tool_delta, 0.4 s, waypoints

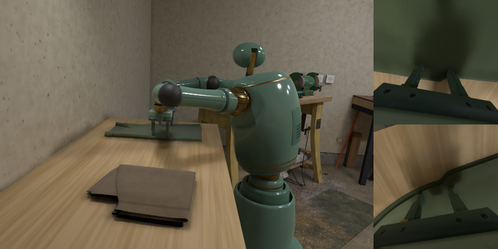R -99 408 1485, 0 100 0, 100 0 -6, 56. L -110 406 1266, 0 100 0, 100 0 -6, 56. Base. Camera 1231, 1 27 96, 100 -6 0

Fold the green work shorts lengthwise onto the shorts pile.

R500500506500501500500 L500500506500500501500 B500500500
